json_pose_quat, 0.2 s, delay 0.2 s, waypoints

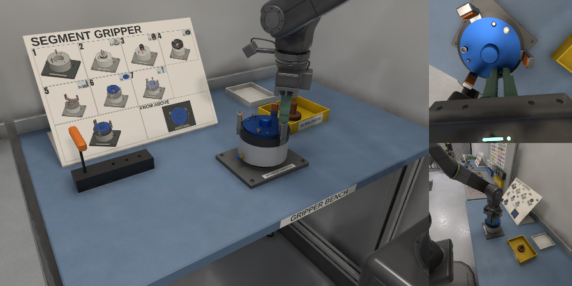R 452 72 116, 0 0 -100, 66 -75 0, 9. Base. Camera -38 579 459, 72 -48 -51, -55 -84 1
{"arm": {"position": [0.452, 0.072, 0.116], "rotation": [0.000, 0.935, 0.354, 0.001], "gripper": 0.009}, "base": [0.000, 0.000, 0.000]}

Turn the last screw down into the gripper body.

{"arm": {"rotation": [0.001, 0.998, -0.067, 0.000], "gripper": 0.000}}
